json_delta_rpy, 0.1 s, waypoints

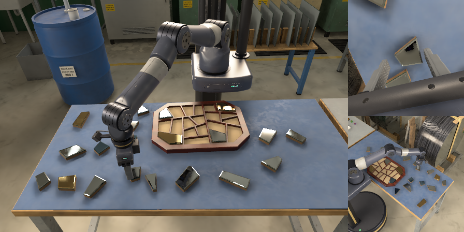R 638 -336 52, 0 0 -100, -98 -17 0, 66. Base. Camera 1195 -135 722, -78 -5 -63, -3 100 -5

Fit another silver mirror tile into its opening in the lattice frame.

{"arm": {"position": {"x": -1.6, "y": 1.2, "z": -18.8}, "rotation": {"roll": 0.0, "pitch": 0.0, "yaw": -0.3}}, "base": {"forward": 0.1, "left": 0.3, "turn_left": 0.0}}
